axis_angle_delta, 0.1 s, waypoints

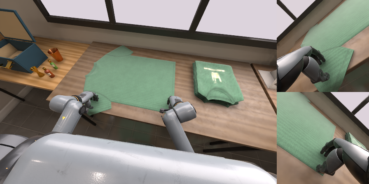R 401 -152 22, 0 0 -100, 100 -7 0, 39, tips 17 19 124, 26 75 125, 6 74 125, -15 75 121. L 362 338 20, 0 0 -100, -100 7 0, 39, tips 17 -19 124, 26 -75 125, 6 -74 125, -15 -75 121. Base. Head 8 58. Camera 118 9 615, 53 7 -85, 14 -99 0

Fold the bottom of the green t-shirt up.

right position: 0.0 0.1 -0.3; rotation: 0.08 -0.41 0.91 0.2; gripper: 3.8; thumb: 0.0 -0.1 0.0; index: 0.0 0.0 0.0; middle: 0.0 0.0 0.0; ring: 0.0 0.0 0.0
left position: 0.0 0.1 -0.4; rotation: -0.06 -0.23 0.97 0.1; gripper: 3.9; thumb: 0.0 0.1 0.0; index: 0.0 0.0 0.0; middle: 0.0 0.0 0.0; ring: 0.0 0.0 0.0
head: -0.2 0.0
